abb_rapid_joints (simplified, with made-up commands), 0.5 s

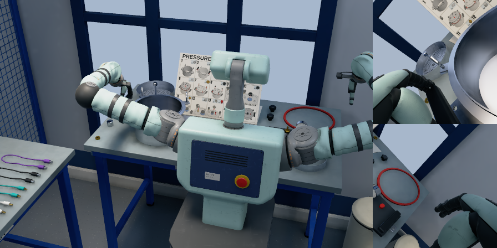R joints 115 109 -80 114 121 -87 59, 462 -378 1145, 0 0 -100, 100 -1 0, 81, tips 13 -10 103, 18 89 104, 3 90 105. L joints 88 120 -88 97 127 -51 6, 444 561 1012, 1 -1 -100, -100 0 -1, 81, tips 13 15 101, 18 -90 104, 4 -89 105. Torso joints 205. Base. Camera -1125 -202 1924, 82 25 -52, 29 -96 -1
T_ROB_R: MoveAbsJ [114.6,108.7,-79.7,113.9,121.4,-87.2,58.8], v10, fine, tool0;
T_ROB_R: g_MoveTo 80.6;
T_ROB_R: Set_thumb [12.6,-10.4,103.3];
T_ROB_R: Set_index [17.8,89.0,104.3];
T_ROB_R: Set_middle [3.4,89.6,105.3];
T_ROB_L: MoveAbsJ [87.6,119.5,-88.5,97.3,126.6,-50.8,6.2], v10, fine, tool0;
T_ROB_L: g_MoveTo 80.6;
T_ROB_L: Set_thumb [12.8,15.1,101.1];
T_ROB_L: Set_index [18.1,-90.2,103.8];
T_ROB_L: Set_middle [3.9,-89.1,105.4];
Set_torso [204.6];
Set_base [0.0,0.0,0.0];

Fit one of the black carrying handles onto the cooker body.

T_ROB_R: Set_thumb [12.6,-10.3,103.3];
T_ROB_L: MoveAbsJ [86.5,119.3,-89.7,97.9,125.5,-47.9,5.3], v30, fine, tool0;
T_ROB_L: g_MoveTo 77.5;
T_ROB_L: Set_thumb [12.3,6.7,103.1];
T_ROB_L: Set_index [17.8,-78.7,107.2];
T_ROB_L: Set_middle [4.4,-82.8,106.2];
